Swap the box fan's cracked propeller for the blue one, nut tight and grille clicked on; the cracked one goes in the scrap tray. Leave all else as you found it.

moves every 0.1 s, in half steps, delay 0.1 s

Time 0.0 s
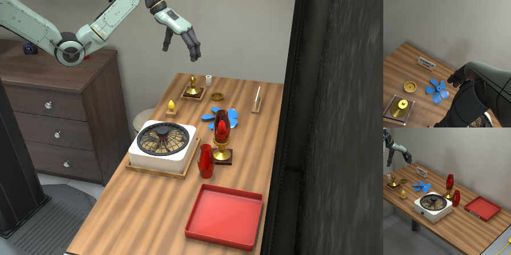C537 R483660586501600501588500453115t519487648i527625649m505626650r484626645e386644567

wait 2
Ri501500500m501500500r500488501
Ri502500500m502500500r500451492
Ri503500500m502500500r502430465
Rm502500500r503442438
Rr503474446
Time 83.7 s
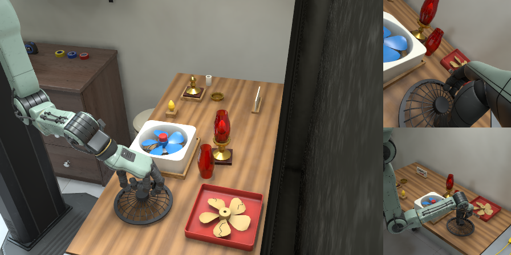C537 R453705454500600501600500492055t519519649i531593650m508594650r487548580e365667513

R500518500498500501500t500510500i500489500m500489500
R500512500t500510500i500489500m500489500
Rt500510500i500489500m500489500
Rt500503499i500498499m500499499
R498504501t502520494i498491497m500493496r500500498
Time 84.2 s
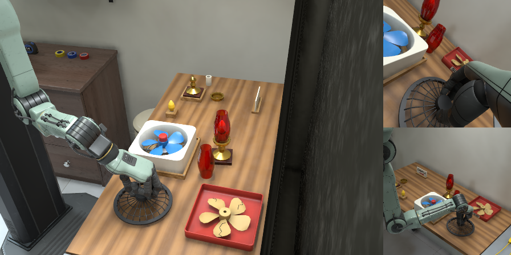C537 R453708454500600500600500493032t519529650i531580651m508580651r487548580e365667513

Rt504536487i497484494m499486493r500500496
Rt505542483i497479493m499481492
Rr500500496
R500502500t505542483i497477492m499479491r500500497
R500498500501500502500t505541483r500500497
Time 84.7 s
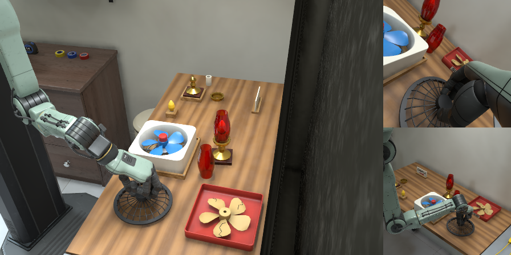C537 R453708454501600500600499493029t519532648i531580650m508580649r487548575e364668514

R500492500r500501497
R502484499
R502472499r500501497
R500460500
R500452500r500501497
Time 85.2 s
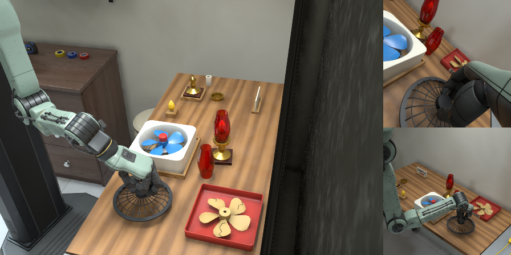C537 R453704454500600500600500493029t520532648i531580650m507580649r487549570e365667513

R500446500
R500452500
R500474500r500502499
hold
hold
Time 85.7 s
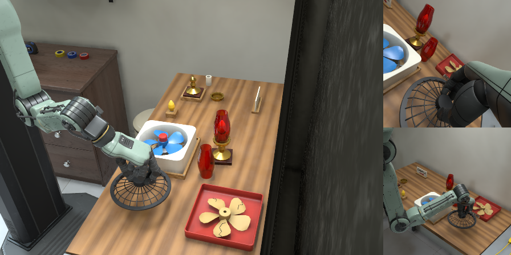C537 R453693454500600500600500493028t520532648i531580650m507580649r486551567e368667510

R502482508
R506464521
R512460544
R519466567
R522472585
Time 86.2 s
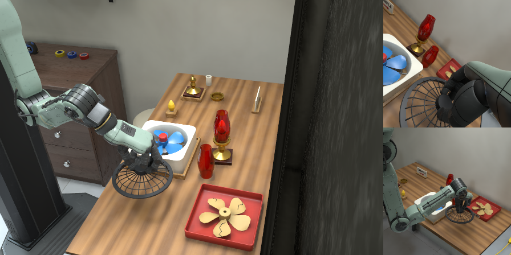C537 R455686461500600500600500492028t520532648i531580650m507580649r486552567e368667511

R522478596
R523486597501500498500
R524492595
R524496595
R524498595
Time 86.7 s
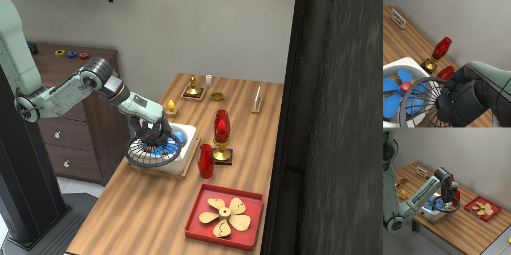C537 R462682487501600500600499492028t520532648i531580650m507580649r486552567e365668518

R522502596t504540483
R521508590
R514522558
R504534524
R499530504
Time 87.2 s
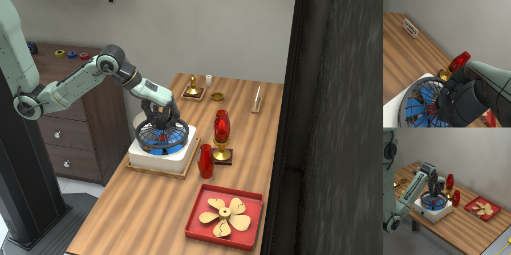C537 R467685509501600500600499492028t519532648i531580650m507580649r486552567e362668522

R499520498
hold
R500502500
hold
hold
R498504501
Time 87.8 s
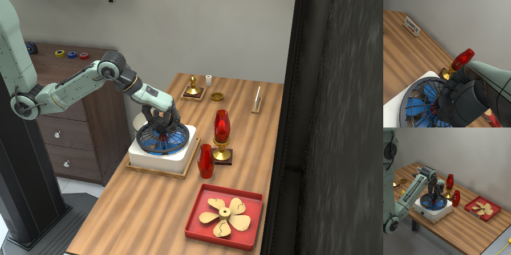C537 R467689509501600501600499492028t519532648i531580650m507580649r486552567e360668523

R498510501
R500514500
R500516500
R500518500
R500518500t503540484i497476492
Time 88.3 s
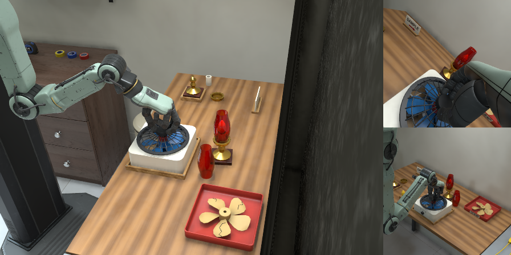C537 R467692509501600501600499492028t519532648i531580650m507580649r486552567e358668523

R500516500500500500500
hold
hold
R500512500t502535487i498481494m500483493
R500510500t501528491i498485495m500487495r500500499
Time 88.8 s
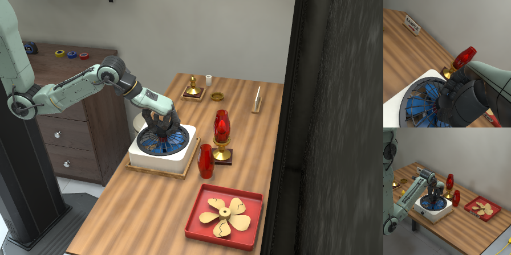C537 R467692509502600501600498492028t519532648i531579650m507579649r486552567e357668523

R500506500t500521495i498488497m501490497
R500504500t499513497i499492498m501494498
R498502501t499510498i499494499m501495499
R498502501t499508498i499495499m500497499
Rt498506499i499496499r500500501
Rt498505499m500497499r500499502
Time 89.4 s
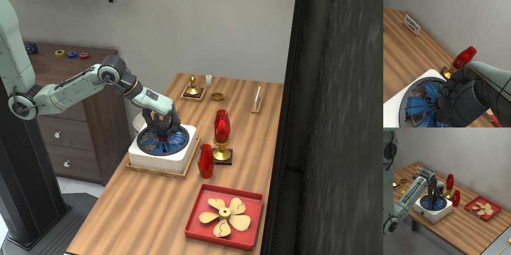C537 R467692509502600501600498492031t519530648i531580650m508580650r486552566e358668523

R498500501t499504499i499496499m500498499r500499503
R498496501i499497499r500499503
R498494501m500498500r500499503
R498492501t499503500r500499503
R500492500r500499503
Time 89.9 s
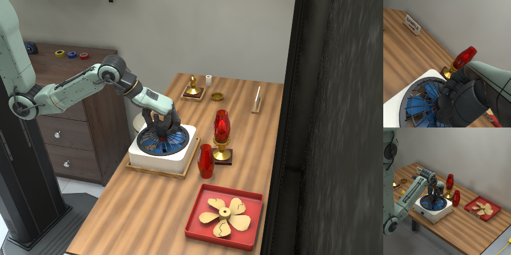C537 R467692509501600501600499492032t519530648i531581650m508581650r487550571e358668523

R500494500t500503500
Rr500499502
Ri500497500
Rt500502500i500498500m500498499r500500501
Rt500501500i500499500m500499500r500501500
R498496501t500499500i500500499m500501500r500501499
Ri500501500r500500499
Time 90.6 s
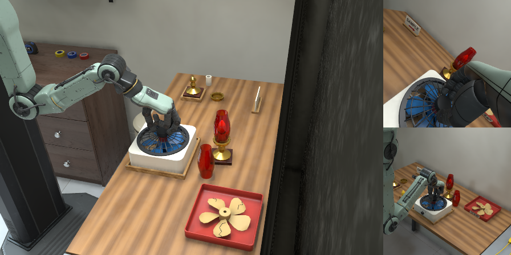C537 R467691509501600501600499492033t518529649i531581650m508582651r487550574e358668523

R500498500t500499500i500501500m500501500
R500494500t500498500i500502500m500501500
R500486500t500497500i500503500m500504500r500500501
R500472500t501494500i500507500m500507499r500499503
R498458501t501492500i500509500m500509499r500499505
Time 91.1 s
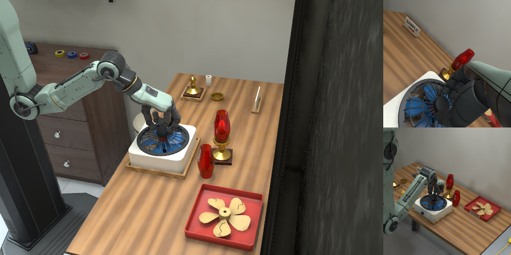C537 R467688509501600501600499492039t518526649i531584650m508585651r487550574e359668523

R494440502t501490500i500511500m500510500
R486428502t500489500i500511500m500510500r500500503
R469430502501500502500t500489500i500511500m500510500r500500502
R455438504t500489500i500511500m500511500
R446458507t500489500i500511500m500511500
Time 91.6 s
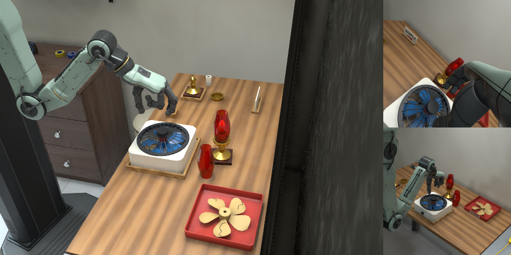C537 R462671510502600501600498492071t519511649i531601650m508601650r487549579e365668521

R444478507t500489500i500511500m500511500
R454492505501500504500t500489500i500510500m500510500
R468498503t500489500i500510500m500510500
R484502502t501490499m500511500
Rt501492499i499505500m500509500
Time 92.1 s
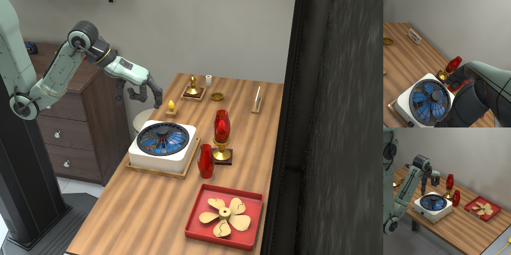C537 R450666511501600501600499492107t519493649i531619650m508618650r487548580e359668523

Rt500496499i500505499
Ri500504499
hold
hold
hold
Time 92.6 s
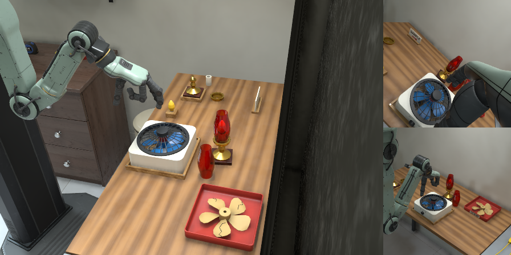C537 R449666511500600501600500492115t519487648i531625649m508625650r487548580e359668523

hold
hold
hold
hold
hold
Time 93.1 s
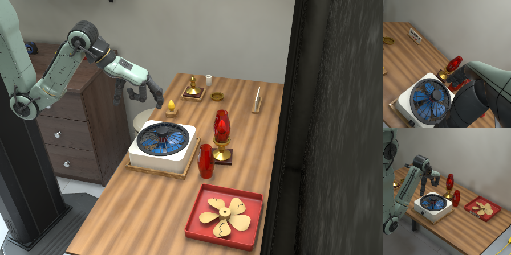C537 R449666511500600501600500492115t519487647i531625649m508625650r487548580e359668523

hold
hold
hold
hold
hold
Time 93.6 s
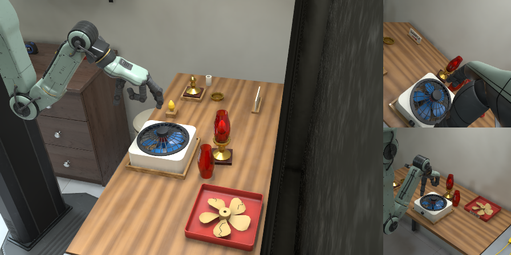C537 R449666511500600501600500492115t519487647i531625649m508625650r487548580e359668523

done
